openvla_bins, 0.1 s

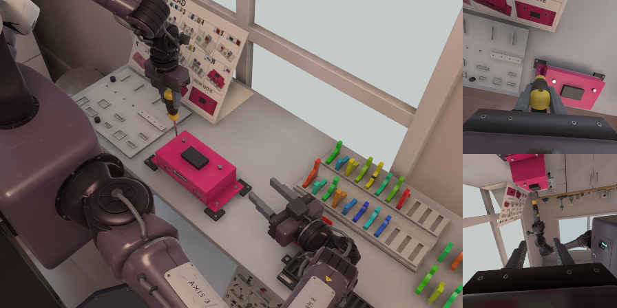R 71 79 970, -62 -57 54, -78 45 -43, 50. L -161 -142 1211, 0 63 77, 82 44 -36, 31. Base. Camera 1038, 0 -63 -77

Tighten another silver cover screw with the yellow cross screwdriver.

128 128 128 128 128 128 117 129 128 128 128 155 161 0 128 128 128
